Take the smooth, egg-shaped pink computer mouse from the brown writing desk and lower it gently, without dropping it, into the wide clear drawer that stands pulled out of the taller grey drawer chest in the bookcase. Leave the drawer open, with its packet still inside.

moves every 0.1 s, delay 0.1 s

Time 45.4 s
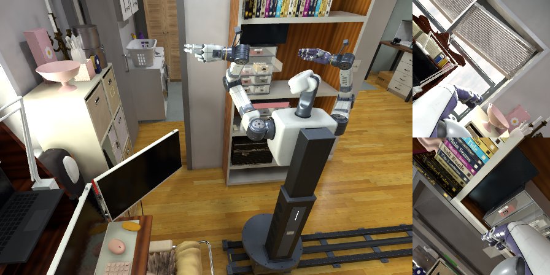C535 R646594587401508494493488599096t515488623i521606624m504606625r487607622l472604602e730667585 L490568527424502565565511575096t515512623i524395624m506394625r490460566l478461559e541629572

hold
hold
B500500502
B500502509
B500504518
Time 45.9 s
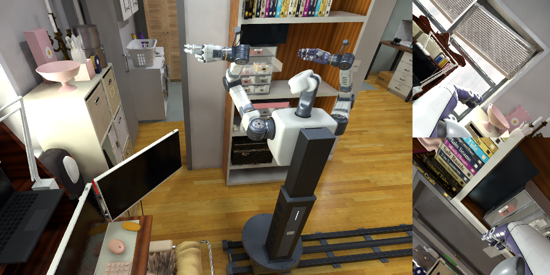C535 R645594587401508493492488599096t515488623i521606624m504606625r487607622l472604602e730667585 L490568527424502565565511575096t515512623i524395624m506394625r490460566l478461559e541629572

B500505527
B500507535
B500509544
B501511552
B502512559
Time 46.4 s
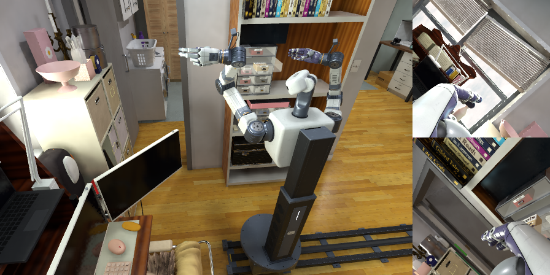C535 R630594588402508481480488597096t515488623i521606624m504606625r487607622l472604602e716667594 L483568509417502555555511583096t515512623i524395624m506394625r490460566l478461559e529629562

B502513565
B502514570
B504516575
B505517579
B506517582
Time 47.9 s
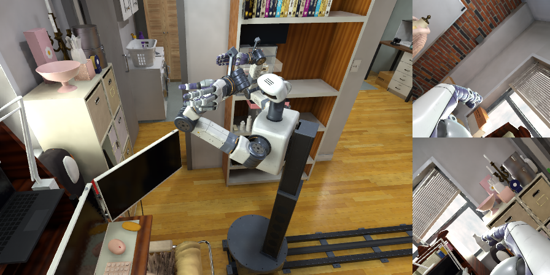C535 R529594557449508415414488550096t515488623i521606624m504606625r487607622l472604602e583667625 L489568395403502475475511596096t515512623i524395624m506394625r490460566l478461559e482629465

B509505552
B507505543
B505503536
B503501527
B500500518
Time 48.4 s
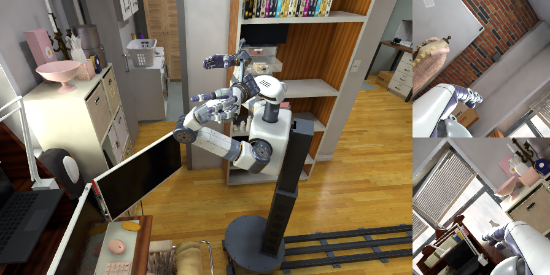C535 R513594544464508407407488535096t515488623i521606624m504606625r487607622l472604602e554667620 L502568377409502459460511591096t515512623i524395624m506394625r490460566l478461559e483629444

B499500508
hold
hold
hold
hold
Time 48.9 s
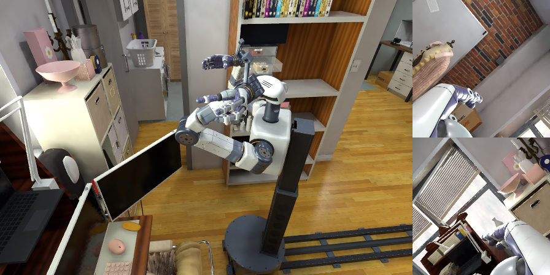C535 R513594542466508406406488533096t515488623i521606624m504606625r487607622l472604602e549667618 L505568375410501457458511590096t515512623i524395624m506394625r490460566l478461559e484629440

hold
hold
hold
hold
hold
hold
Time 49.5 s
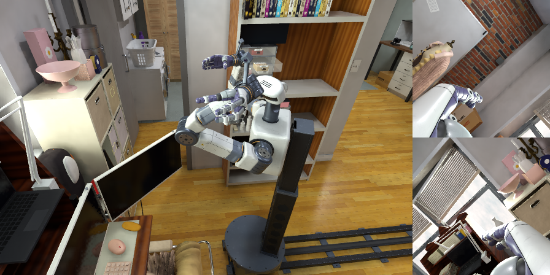C535 R513594542466508406406488533096t515488623i521606624m504606625r487607622l472604602e549667618 L505568375410502457458511590096t515512623i524395624m506394625r490460566l478461559e484629440

hold
L501498500499500501500
L502493502498500502500e500499496
L503487504496501504500e501498491
L503481506494501505500e501499487
L504476509492501507500e501499483
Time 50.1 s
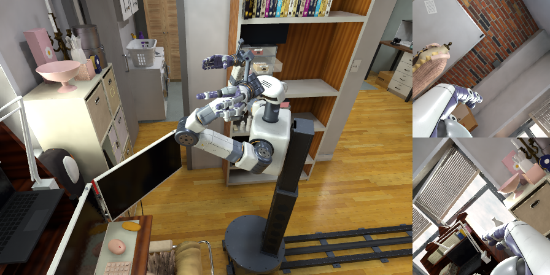C535 R513594542466508406406488533096t515488623i521606624m504606625r487607622l472604602e549667618 L506564376409497458458513590096t515512623i524395624m506394625r490460566l478461559e484629439

L504471512490502508500e502498479
L503468516488503508500e503498476
L501466520486505508500e504499473
L498466524485506507500e505500469
L494467526485507506500e507500466
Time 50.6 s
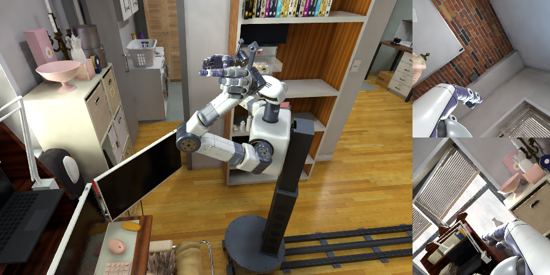C535 R513594542466508406406488533096t515488623i521606624m504606625r487607622l472604602e549667618 L507548385409477465460526588096t515512623i524395624m506394625r490460566l478461559e485628428

L487471529484509503500e509501463
L480476530485511501500e510503461
L472483530486512497500e512505459
L465492528488513494500e514507459
L457502524490514490500e517509458
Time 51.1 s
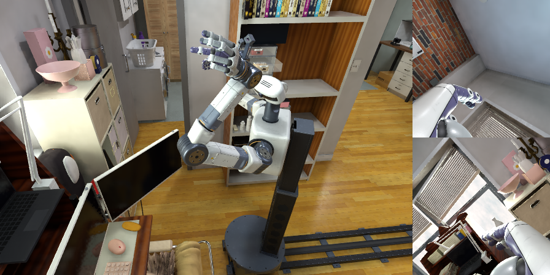C535 R513594542466508406406488533096t515488623i521606624m504606625r487607622l472604602e549667618 L497535400405470487474547584096t515512623i524395624m506394625r490460566l478461559e490629410

L450513518494515486500e519510458
L445525510498516482500e521512458
L443536505500515479500e522514460
L440549505499512474500e523516462
L440560508495508471500e521514469
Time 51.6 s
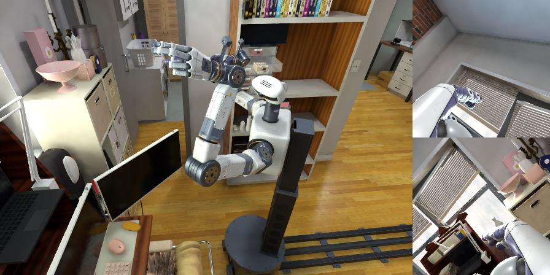C535 R513594542466508406406488533096t515488623i521606624m504606625r487607622l472604602e549667618 L470547408401498512509554584096t515512623i524395624m506394625r490460566l478461559e500634389

L442569508492505468500e519515473
L448575505492504468500e518514477
L455580499494504468500e518514479
L463582494497504468500e516515481
L471582490499504469500e515515483
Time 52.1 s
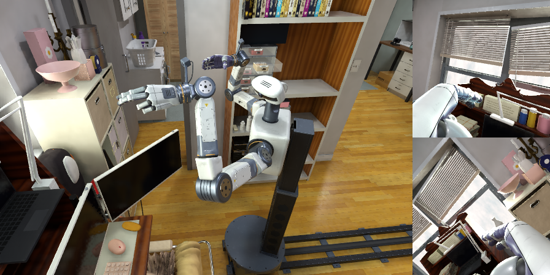C535 R513594543466508406406488533096t515488623i521606624m504606625r487607622l472604602e549667618 L444586410416550518544547576096t515512623i524395624m506394625r490460566l478461559e509642376

L479580489501504471500e515515484
L486576490502504473500e514514486
L492569491503503475500e513513488
L497562491504502478500e511513490
L500554492505502481500e511511491
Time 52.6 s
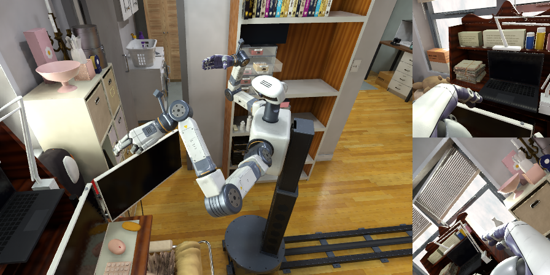C535 R513594542466508406406488533096t515488623i521606624m504606625r487607622l472604602e549667618 L437626405449582525565518574096t515512623i524395624m506394625r490460566l478461559e517649368

L502545494504501484500
L503537495504501486500
L503528497503501490500
L502518498502501493500
L502509499
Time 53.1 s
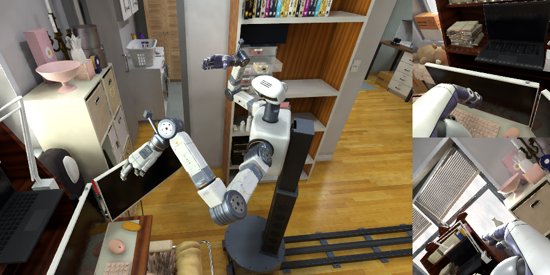C535 R513594542466508406406488533096t515488623i521606624m504606625r487607622l472604602e549667618 L439646403470590532568497573096t515512623i524395624m506394625r490460566l478461559e520654365

L501503500
hold
hold
hold
L496511499500498500500
L493524499500496500500
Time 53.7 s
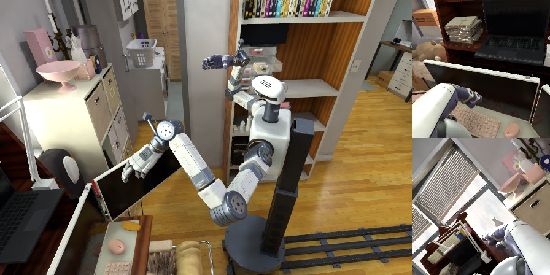C535 R513594542466508406406488533096t515488623i521606624m504606625r487607622l472604602e549667618 L439647403472591532568495573096t515512623i524395624m506394625r490460566l478461559e521655365

L489538499500494500500
L486546499500493500500
L484552499500492500500
L484554499500491500500
L485554499500491500500
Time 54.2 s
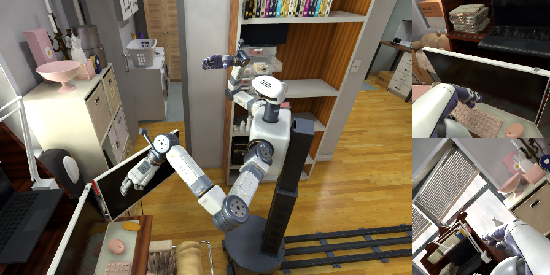C535 R513594542466508406406488533096t515488623i521606624m504606625r487607622l472604602e549667618 L434666402469591529560495579096t515512623i524395624m506394625r490460566l478461559e523660363

L485554498500491500500e500504501
L484553499500491500500e496501502
L484552499500491501500e493499504
L484553499500492500500e489502505
L484553499500492500500e487502507
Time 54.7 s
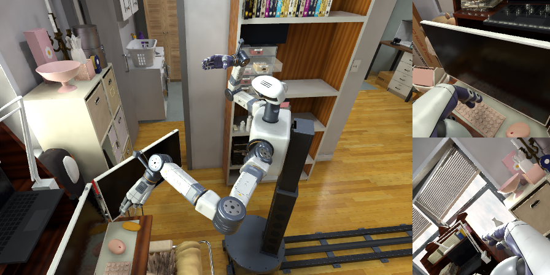C535 R513594542466508406406488533096t515488623i521606624m504606625r487607622l472604602e549667618 L426693401465591524547495588096t515512623i524395624m506394625r490460566l478461559e521662364

L484554499500491500500e482503510
L484553499500491500500e480503512
L485553499500491500500e477502515
L485553499500491500500e477503516
L485551499500492501500e476505518
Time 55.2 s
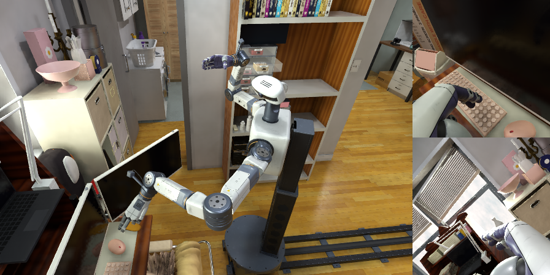C535 R513594542466508406406488533096t515488623i521606624m504606625r487607622l472604602e549667618 L417721400462591518533495594096t515512623i524395624m506394625r490460566l478461559e512663369

L485550499500492501500
L487543499500493500500
L489536500500494500500
L492526500500496500500
L495518500500497500500
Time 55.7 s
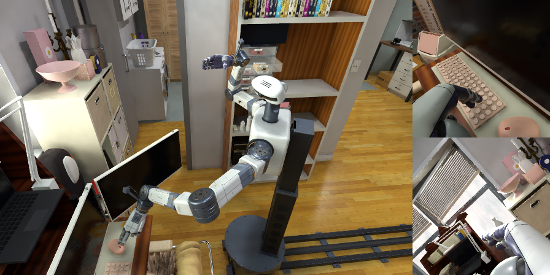C535 R513594542466508406406488533096t515488623i521606624m504606625r487607622l472604602e549667618 L410744400460591513521495598096t515512623i524395624m506394625r490460566l478461559e500668378

L498509499
hold
L500500500
hold
hold
L492508499t500497501i500503501m500501500
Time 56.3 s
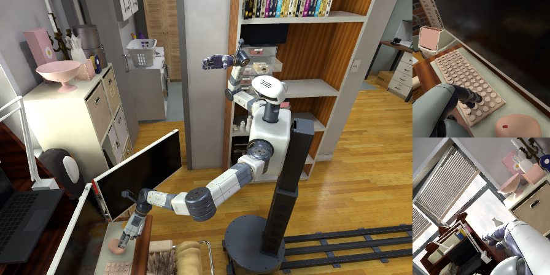C535 R513594542466508406406488533096t515488623i521606624m504606625r487607622l472604602e549667618 L409749400459591512518495598096t515512623i524395624m506394625r490460566l478461559e498670381

L484517498t500492502i500507502m500504500r500499498l501500499
L478525497500501500500t500495501i500505501m500505500r500499500l501500500e484510520
L476527496t500494500i500505500m500505500e483512523
L475528496t500497500m500505500r500500501l500500501
L477528497i500500499m500502500
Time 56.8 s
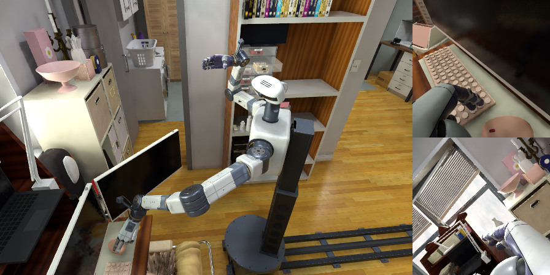C535 R513594542466508406406488533096t515488623i521606624m504606625r487607622l472604602e549667618 L400759398460591513519495598089t515504624i524402626m506399625r490459566l479461559e492673388

L483524499t500490501i500504500m500506500r500500498l500500499
L488521500t500497500i500502500m500502500r500500499l500500499
L492518500t500492501i500505501m500505500r500500498l500500498
L495516501t500503499i500501500m500501500r500500501l500500501
L497513501t500498500i500503500m500503500r499500500l500500501
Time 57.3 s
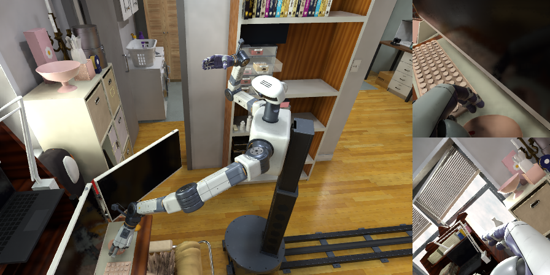C535 R513594542466508406406488533096t515488623i521606624m504606625r487607622l472604602e549667618 L392770398460591513519495598076t515497625i524406626m506405625r490460565l479461558e486683399

L498510500t500504499i500499500m501500500r500500501
L499506500i500499500
L500502500i500499500
L500500500500501500500
Lt500495500i500504500m500505500
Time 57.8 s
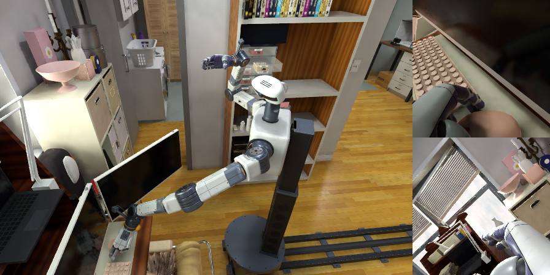C535 R513594542466508406406488533096t515488623i521606624m504606625r487607622l472604602e549667618 L392774398459590513519495598079t515500624i524406626m507406625r490460566l479461559e485686402

Lt500494500i500504500
Li500504500m500505500
Lt500495500i500504500m500505500
Lt500495500i500504500m500505500
Lt500495500i500504500m500505500
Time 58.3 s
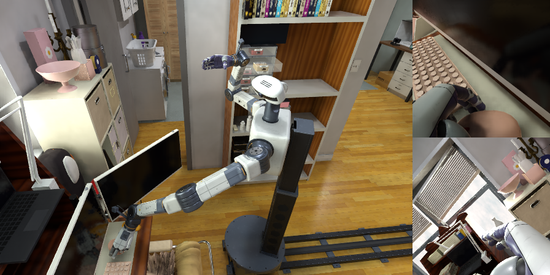C535 R513594542466508406406488533096t515488623i521606624m504606625r487607622l472604602e549667618 L392774398460591513520495598066t515493624i524412626m507413625r490460566l479461559e486686402

Lt499500500i500504500m499500500
Li500504500
Li500505500
hold
Lt501494500i500501500m500503500
Lt501485499i500504499m500507499r500500498l500500498
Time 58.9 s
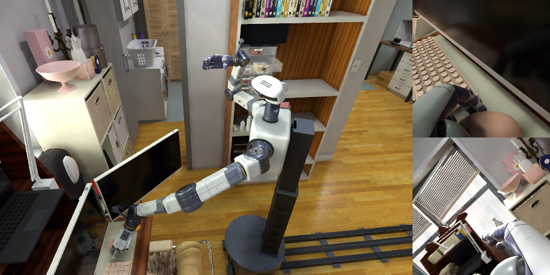C535 R513594542466508406406488533096t515488623i521606624m504606625r487607622l472604602e549667618 L392774398460591513520495598063t514494624i524418626m506413625r490460566l479461559e486686402

Lt502477498i499508499m500510498r500500497l501500497
Lt501477498i499510499m500510498
Lt501477497i499513499m500512498r500500497l501499497
Lr500500497
L502495500l500500498
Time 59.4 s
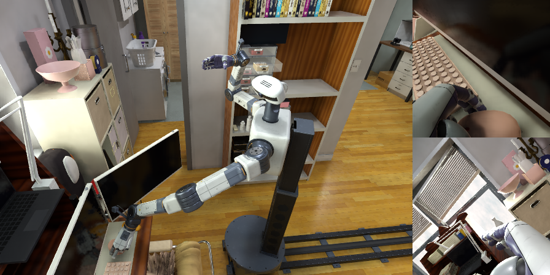C535 R513594542466508406406488533096t515488623i521606624m504606625r487607622l472604602e549667618 L392774398460591513520495598059t515490624i524417625m506415625r491460562l479460556e486686402

L505484499m500512498r500500497l500500498e502486488
L511473499e507475478
L518465501r499499497l500499498e512471471
L525461502e518472466
L531457504e524473463
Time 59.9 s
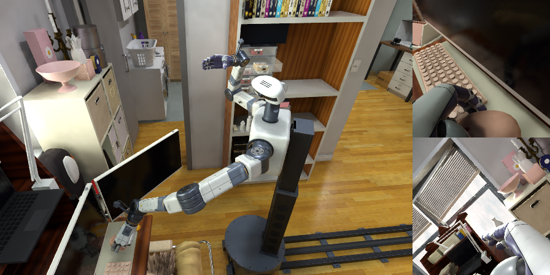C535 R513594542466508406406488533096t515488623i521606624m504606625r487607622l472604602e549667618 L397763398459590513520495598059t515490624i524417625m506415625r490459558l479459553e488678394

L532455505500502500500r500499499l500499499e526476464
L528451506500504500500e527479467
L520447505500506500500e527481473
L513443504501508499500r500499499l500500499e526483476
L509443503500510499500e522487481
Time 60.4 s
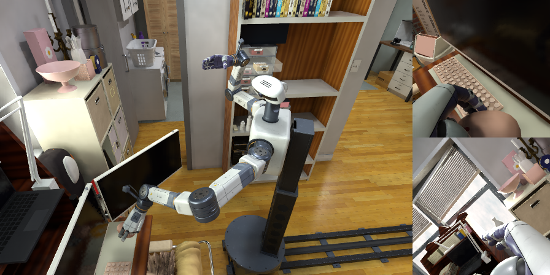C535 R513594542466508406406488533096t515488623i521606624m504606625r487607622l472604602e549667618 L410738400460590515526495596059t515490624i524418625m506415625r490458557l478458551e501666377

L508441503500510500500
L507442504500510500500
L507442504500510500500
L507443504500510500500
L507442503500510500500
